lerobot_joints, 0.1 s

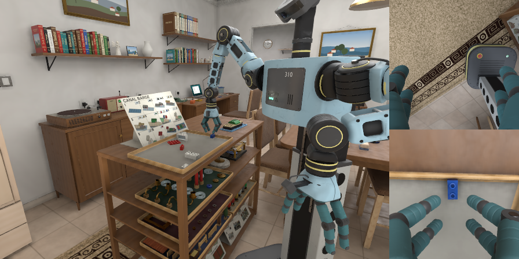R joints -15 146 -58 130 -18 13 3, 192 -494 59, 0 1 -100, -66 75 1, 32, tips 18 -24 131, 19 24 131, -19 24 131, -19 -24 131. L joints 71 101 -92 137 -103 73 -52, 282 344 69, 0 0 -100, 0 -100 0, 112, tips 19 66 131, 19 -66 131, -19 -66 131, -19 66 131. Torso joints 740. Base. Camera 663 667 421, -29 -92 -27, -95 31 -2
{"right_j1.pos": -15.4, "right_j2.pos": 145.7, "right_j3.pos": -57.5, "right_j4.pos": 130.4, "right_j5.pos": -18.2, "right_j6.pos": 13.3, "right_j7.pos": 3.0, "right_grip.pos": 29, "right_thumb_x.pos": 18.5, "right_thumb_y.pos": -24.5, "right_thumb_z.pos": 131.4, "right_index_x.pos": 18.6, "right_index_y.pos": 24.0, "right_index_z.pos": 131.0, "right_middle_x.pos": -18.6, "right_middle_y.pos": 24.2, "right_middle_z.pos": 131.2, "right_ring_x.pos": -18.6, "right_ring_y.pos": -24.1, "right_ring_z.pos": 131.1, "left_j1.pos": 70.8, "left_j2.pos": 101.0, "left_j3.pos": -92.2, "left_j4.pos": 137.3, "left_j5.pos": -102.7, "left_j6.pos": 73.3, "left_j7.pos": -51.9, "left_grip.pos": 100, "left_thumb_x.pos": 18.5, "left_thumb_y.pos": 66.1, "left_thumb_z.pos": 131.0, "left_index_x.pos": 18.6, "left_index_y.pos": -66.1, "left_index_z.pos": 131.0, "left_middle_x.pos": -18.6, "left_middle_y.pos": -66.1, "left_middle_z.pos": 131.0, "left_ring_x.pos": -18.6, "left_ring_y.pos": 66.1, "left_ring_z.pos": 131.0, "t1.pos": 739.5, "forward.pos": 0.0, "left.pos": 0.0, "turn_left.pos": 0.0}

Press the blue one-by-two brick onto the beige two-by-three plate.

{"right_j1.pos": -15.6, "right_j2.pos": 145.4, "right_j3.pos": -57.4, "right_j4.pos": 130.1, "right_j5.pos": -18.2, "right_j6.pos": 13.3, "right_j7.pos": 3.0, "right_grip.pos": 29, "right_thumb_x.pos": 18.5, "right_thumb_y.pos": -24.5, "right_thumb_z.pos": 131.3, "right_index_x.pos": 18.6, "right_index_y.pos": 24.1, "right_index_z.pos": 131.0, "right_middle_x.pos": -18.6, "right_middle_y.pos": 24.2, "right_middle_z.pos": 131.2, "right_ring_x.pos": -18.6, "right_ring_y.pos": -24.2, "right_ring_z.pos": 131.1, "left_j1.pos": 70.8, "left_j2.pos": 101.0, "left_j3.pos": -92.2, "left_j4.pos": 137.3, "left_j5.pos": -102.7, "left_j6.pos": 73.3, "left_j7.pos": -51.9, "left_grip.pos": 100, "left_thumb_x.pos": 18.5, "left_thumb_y.pos": 66.1, "left_thumb_z.pos": 131.0, "left_index_x.pos": 18.6, "left_index_y.pos": -66.1, "left_index_z.pos": 131.0, "left_middle_x.pos": -18.6, "left_middle_y.pos": -66.1, "left_middle_z.pos": 131.0, "left_ring_x.pos": -18.6, "left_ring_y.pos": 66.2, "left_ring_z.pos": 131.0, "t1.pos": 739.5, "forward.pos": 0.0, "left.pos": 0.0, "turn_left.pos": 0.0}
